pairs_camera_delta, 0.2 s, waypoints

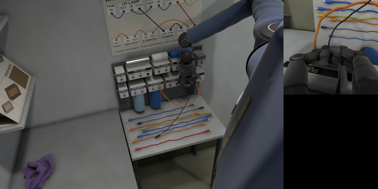R 328 -69 1610, 21 66 72, -94 34 -4, 1, tips 0 -14 159, 15 5 160, -15 14 160. Base. Camera 1883, -9 -79 -61

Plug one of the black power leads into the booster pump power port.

position x=-1 y=-2 z=+4 rotation rx=+0.1 ry=+0.1 rz=+0.2 grip=-1 thumb thumb_x=+0 thumb_y=+14 thumb_z=-9 index index_x=+0 index_y=-11 index_z=-8 middle middle_x=+0 middle_y=-13 middle_z=-7 | base forward=+0 left=+0 turn_left=+0.0
